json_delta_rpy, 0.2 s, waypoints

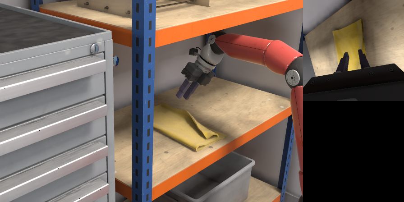R 605 -54 616, 40 29 -87, -5 -94 -34, 30. Camera -268 1048 1173, 63 -68 -38, -73 -69 2

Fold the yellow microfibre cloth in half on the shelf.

{"arm": {"position": {"x": -50.5, "y": 9.1, "z": 4.3}, "rotation": {"roll": 0.9, "pitch": 1.9, "yaw": -16.2}}}
